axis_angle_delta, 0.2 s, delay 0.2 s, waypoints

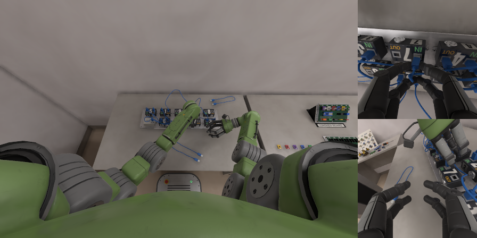R 425 -205 109, -8 86 -50, 95 -9 -31, 26, tips 18 -21 146, 18 21 146, -18 21 147, -18 -22 146. L 551 -95 83, 38 -10 -92, 0 99 -11, 10, tips 18 8 146, 18 -17 144, -18 -6 147, -18 4 148. Base. Head 0 60. Camera 99 -2 840, 49 0 -87, 0 -100 0

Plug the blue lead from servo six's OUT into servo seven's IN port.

right position: 0.0 -0.1 0.0; rotation: -0.19 0.98 -0.04 0.4; gripper: 2.6; thumb: 0.0 0.0 0.0; index: 0.0 0.0 0.0; middle: 0.0 0.0 0.0; ring: 0.0 0.0 0.0
left position: -0.1 0.0 -1.1; rotation: 0.98 0.15 0.11 0.6; gripper: 0.0; thumb: 0.0 -2.1 -1.2; index: 0.0 2.5 -1.1; middle: 0.0 3.3 -2.1; ring: 0.0 -3.3 -2.2
base: 0.0 0.0 0.0
head: -0.1 0.0
